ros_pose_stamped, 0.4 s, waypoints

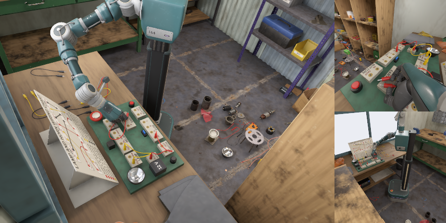R 432 -72 828, -46 25 -85, 47 88 0, 8, tips 17 31 106, 18 64 107, 6 43 74, -10 40 66, -21 39 59. Base. Camera 1211 182 1791, -67 -3 -74, -19 97 14
pose: {position: {x: 0.4316, y: -0.0721, z: 0.8282}, orientation: {x: -0.232, y: -0.933, z: -0.068, w: 0.266}}
gripper: {position: 0.0077}
thumb: {thumb_x: 0.0174, thumb_y: 0.0307, thumb_z: 0.1062}
index: {index_x: 0.0178, index_y: 0.0639, index_z: 0.1074}
middle: {middle_x: 0.0063, middle_y: 0.0430, middle_z: 0.0739}
ring: {ring_x: -0.0097, ring_y: 0.0401, ring_z: 0.0663}
little: {little_x: -0.0210, little_y: 0.0393, little_z: 0.0594}
base: {forward: 0.0000, left: 0.0000, turn_left: 0.000}

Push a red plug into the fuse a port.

pose: {position: {x: 0.4316, y: -0.0721, z: 0.8182}, orientation: {x: -0.234, y: -0.933, z: -0.068, w: 0.265}}
gripper: {position: 0.0075}
thumb: {thumb_x: 0.0173, thumb_y: 0.0306, thumb_z: 0.1068}
index: {index_x: 0.0174, index_y: 0.0631, index_z: 0.1073}
middle: {middle_x: 0.0062, middle_y: 0.0433, middle_z: 0.0739}
ring: {ring_x: -0.0098, ring_y: 0.0401, ring_z: 0.0664}
little: {little_x: -0.0208, little_y: 0.0389, little_z: 0.0592}
base: {forward: -0.0004, left: -0.0002, turn_left: -0.001}
